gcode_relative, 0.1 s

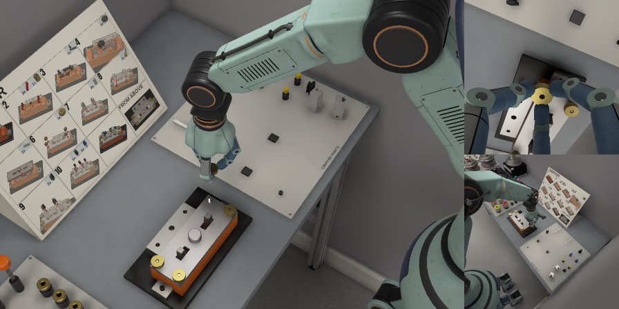R 477 131 115, 0 0 -100, -99 14 0, 19, tips 0 -17 146, 15 9 146, -16 9 146. Base. Camera 47 704 1153, 32 -49 -81, -83 -56 0

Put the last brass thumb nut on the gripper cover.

G91 G1 X-5.3 Y10.5 Z-5.4 A0.1 B0.0 C4.3 S4.8
